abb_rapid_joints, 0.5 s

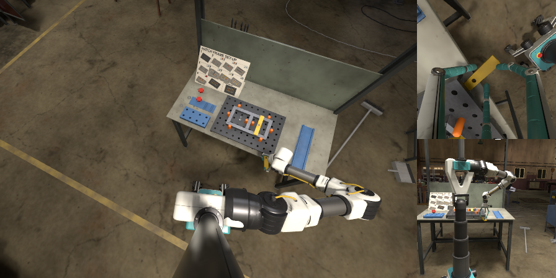R joints 48 80 -99 123 46 -52 -44, 340 -392 848, 7 1 -100, -24 97 -1, 54, tips 0 -33 199, 29 17 199, -29 17 200. Torso joints 542. Base. Camera 28 -6 2041, 36 4 -93, 11 -99 -1
MoveAbsJ [47.7,79.7,-99.4,123.0,45.6,-52.0,-43.7], vmax, fine, tool0;
g_MoveTo 53.9;
Set_thumb [0.0,-33.3,199.4];
Set_index [28.6,16.5,199.5];
Set_middle [-29.2,16.9,199.6];
Set_torso [542.2];
Set_base [0.0,0.0,0.0];

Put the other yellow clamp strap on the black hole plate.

MoveAbsJ [46.6,79.2,-98.0,122.5,43.3,-51.2,-32.4], vmax, fine, tool0;
g_MoveTo 55.0;
Set_thumb [0.0,-34.2,199.4];
Set_index [28.7,16.7,199.5];
Set_middle [-29.4,17.1,199.7];
